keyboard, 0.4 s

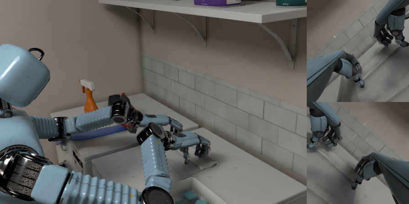R 107 643 1161, 15 98 11, 79 -18 59, 39, tips 16 61 127, 25 117 127, 6 117 127, -11 117 123, -28 119 106. L 30 643 1304, 17 98 7, -93 18 -33, 39, tips 16 -61 127, 25 -116 127, 7 -116 127, -11 -117 122, -27 -120 106. Camera 695, -2 34 94, 100 6 0

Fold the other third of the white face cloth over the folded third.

R> a17 f3 s6 k2 q1 j3 x21 thumb 0 4 0 index -1 0 0 middle 0 1 0 ring 0 -1 0 little 0 -1 0 L> a16 f5 s9 k1 j3 x19 thumb 0 -4 1 index -1 0 0 middle -1 -1 0 ring 0 1 0 little 0 1 0
